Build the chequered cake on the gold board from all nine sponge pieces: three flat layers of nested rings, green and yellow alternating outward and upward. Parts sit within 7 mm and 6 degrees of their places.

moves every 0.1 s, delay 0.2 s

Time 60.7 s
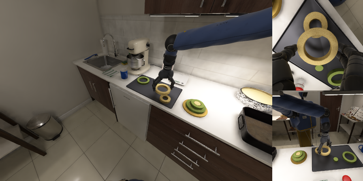C540 R561620398499600500400499495125t500425677i515573678m485572678e636497325

R545492466e536497464
R545492466e537500462
R546494466e538504460
R547496466e536507459
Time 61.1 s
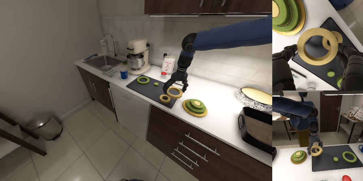C540 R580617384500600500400500495125t500425677i515573678m485572678e652496309

R546497467e535509458
R545498467e533511458
R539499471e528511463
R532500476
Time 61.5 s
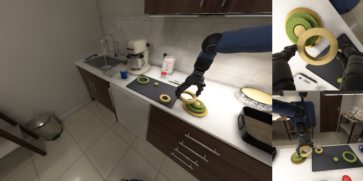C540 R600616371499600500400499495125t500425677i515573678m485572678e667499291

R523500483
R515500488
R508500493
hold
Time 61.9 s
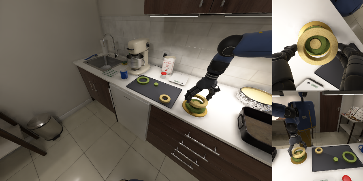C540 R610617363499600500400499495125t500425677i515573678m485572678e675503280

R499498499500500499500
hold
R499499500
R499502500
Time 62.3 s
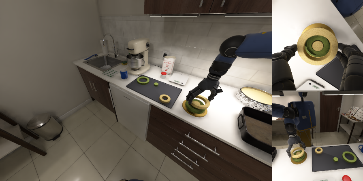C540 R611617362500600500400500495125t500425677i515573678m485572678e675504280

R498506500
R498508499
R499509499
R499510499e501504502
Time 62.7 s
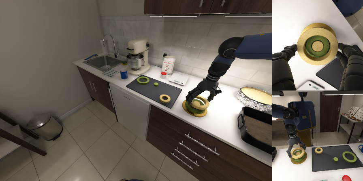C540 R611620363500600500400500495125t500425677i515573678m485572678e675505281

R499510499t500506501i500494501m500495501
R498508499t500502500i500498500m500498500
R499506499t500499500i500501500m500501500
R499502499t500498500i500502500m500502500
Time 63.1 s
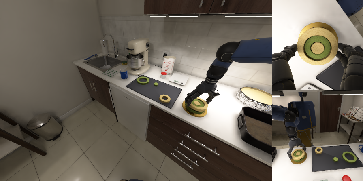C540 R611625362500600500400500495126t500424677i515573678m485572678e675506282

Rt500497500i500504500m500504500
Rt500496500i500504500m500504500
Rt500495500i500506500m500507500
Rt500496500i500505500
hold
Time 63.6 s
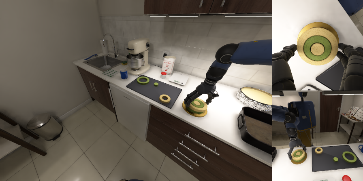C540 R611626362500600500400500495135t500420677i515577678m485577678e675507282

R499493499
R498485500t500504500i500497500m500498500
R493479506t500514500i500489500m500489500
R486478514t500512500i500488500m500489500
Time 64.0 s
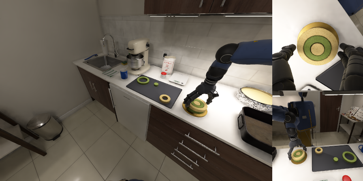C540 R611624362500600500400500495142t500417677i515582678m485582678e675506281

R476483526t500508500i500489500m500489500e479485527
R468489535t500504500i500488500m500489500e472486538
R464494540t500504500i500488500m500489500e468490543
R464497540t500505500i500488500m500489500e469494541
